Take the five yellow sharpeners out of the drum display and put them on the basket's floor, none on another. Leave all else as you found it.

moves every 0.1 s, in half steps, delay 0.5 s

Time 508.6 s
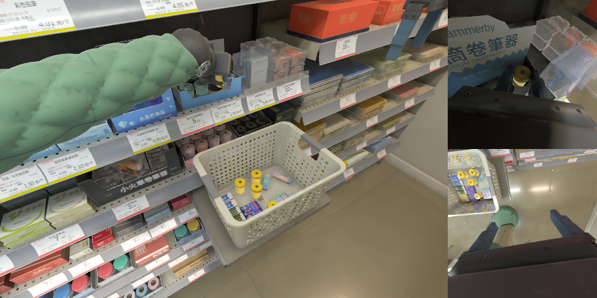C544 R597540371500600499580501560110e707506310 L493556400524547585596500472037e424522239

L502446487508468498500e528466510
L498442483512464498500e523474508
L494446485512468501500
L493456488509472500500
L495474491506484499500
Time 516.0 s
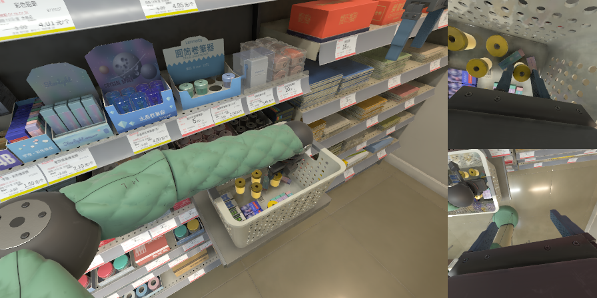C544 R597540371500600499580501560110e707506310 L537636363495597525589493546037e446552270

L500496496
L500496496500500500497
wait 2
L501498497500500500497
hold
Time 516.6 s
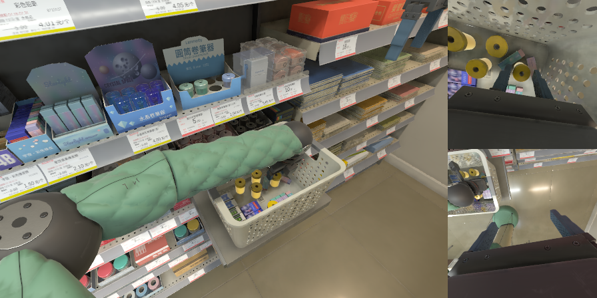C544 R597540371500600499580501560110e706506310 L536636363495597525589493546051e446553271

hold
L498496496
hold
hold
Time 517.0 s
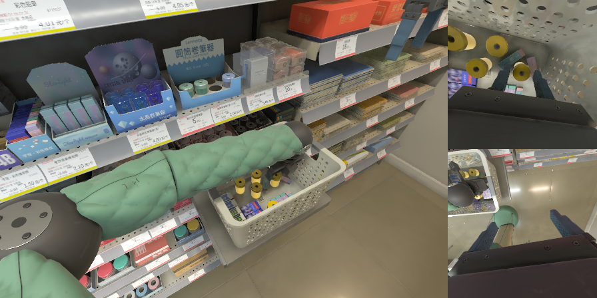C544 R597540371500600499580501560110e706506310 L536636363495597525589493546048e446553271

hold
L501472497e508486502
L500444496
L501420493
L497410490499500503500
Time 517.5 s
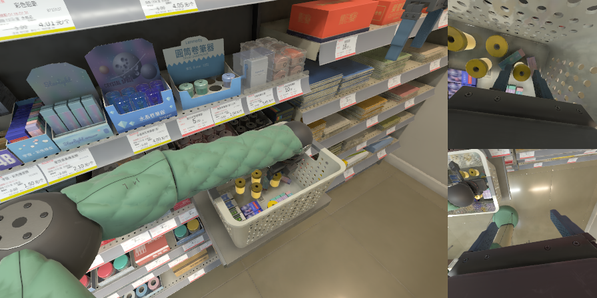C544 R597540371500600499580501560110e706506310 L536636363495597525589493546045e446553271

L493400488497500504500e508456493
L491400487496500502500e507456492
L492396486496500502500e509454491
L494396485496500502500e512456493
